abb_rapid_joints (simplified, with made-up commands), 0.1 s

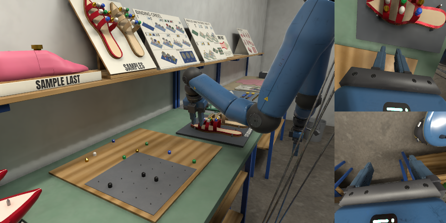R joints 86 0 70 0 -70 -86, 101 -538 647, 0 0 -100, 0 100 0, 94. L joints -19 12 101 19 -104 117, 483 3 912, 2 -35 -94, -100 -4 -1, 26. Torso joints 712. Base. Camera 82 894 1243, 51 -81 -28, -85 -53 0
T_ROB_R: MoveAbsJ [86.2,0.1,69.9,0.0,-70.1,-86.2], v10, fine, tool0;
T_ROB_R: g_MoveTo 94.0;
T_ROB_L: MoveAbsJ [-18.9,12.5,100.8,19.3,-104.5,117.2], v10, fine, tool0;
T_ROB_L: g_MoveTo 25.7;
Set_torso [711.8];
Set_base [0.0,0.0,0.0];

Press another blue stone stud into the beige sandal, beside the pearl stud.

T_ROB_L: MoveAbsJ [-12.0,11.6,100.2,19.9,-105.6,110.5], v400, fine, tool0;
Set_base [0.0,0.1,0.0];
